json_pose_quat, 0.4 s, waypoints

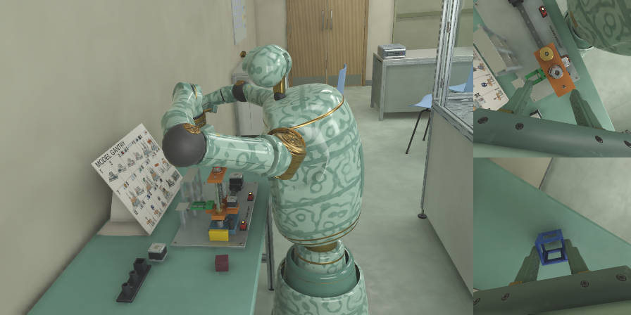R 592 -476 41, 1 0 -100, -74 -67 -1, 41. L 339 142 258, -13 -17 -98, -76 65 -1, 64. Base. Camera 51 1217 704, 17 -91 -37, -99 -15 -8
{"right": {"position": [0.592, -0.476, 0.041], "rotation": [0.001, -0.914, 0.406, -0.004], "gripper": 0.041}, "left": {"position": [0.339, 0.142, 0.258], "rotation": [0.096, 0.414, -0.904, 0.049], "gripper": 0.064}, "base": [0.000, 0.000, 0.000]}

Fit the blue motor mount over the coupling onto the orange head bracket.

{"right": {"position": [0.542, -0.364, 0.108], "rotation": [0.003, -0.943, 0.332, -0.001], "gripper": 0.033}, "left": {"position": [0.427, 0.229, 0.163], "rotation": [0.087, 0.583, -0.805, 0.064]}}
